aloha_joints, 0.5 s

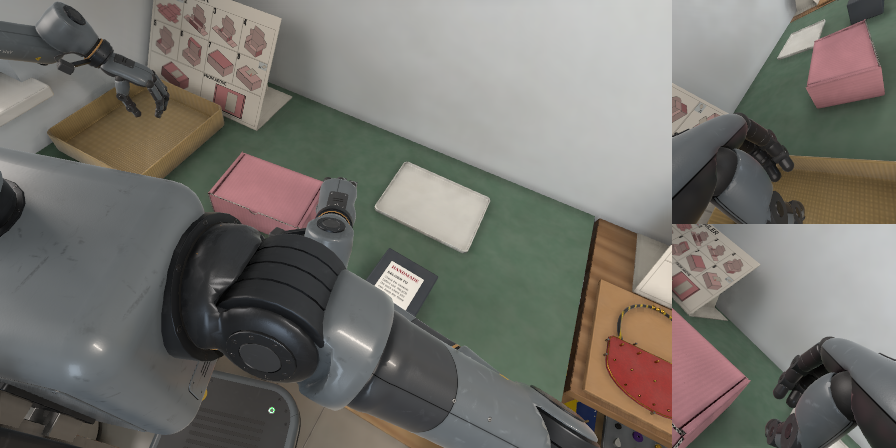R joints -18 69 -38 138 -33 -51 89, 426 -211 146, 42 1 -91, 91 2 42, 22, tips 17 28 122, 25 66 124, 6 68 124, -15 70 121. L joints 76 65 -111 61 -16 54 88, 616 286 136, -9 -3 -100, -36 93 0, 31, tips 17 -23 123, 26 -71 124, 6 -70 124, -15 -71 121. Torso joints 736. Base. Camera -66 -271 773, 58 6 -81, 19 -98 7
[1.325, 1.130, -1.937, 1.063, -0.285, 0.943, 1.527, 0.32, 0.017, -0.023, 0.123, 0.026, -0.071, 0.124, 0.006, -0.070, 0.124, -0.015, -0.071, 0.121, -0.311, 1.209, -0.663, 2.412, -0.583, -0.897, 1.556, 0.23, 0.017, 0.028, 0.122, 0.025, 0.066, 0.124, 0.006, 0.068, 0.124, -0.015, 0.070, 0.121, 0.736, 0.000, 0.000, 0.000]

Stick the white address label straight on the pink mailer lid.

[1.331, 1.143, -1.936, 1.088, -0.292, 0.931, 1.533, 0.32, 0.017, -0.023, 0.123, 0.025, -0.070, 0.124, 0.006, -0.070, 0.124, -0.015, -0.071, 0.121, -0.326, 1.216, -0.654, 2.416, -0.592, -0.892, 1.565, 0.30, 0.016, 0.024, 0.123, 0.026, 0.069, 0.124, 0.006, 0.070, 0.124, -0.015, 0.069, 0.121, 0.736, -0.027, 0.002, -0.124]
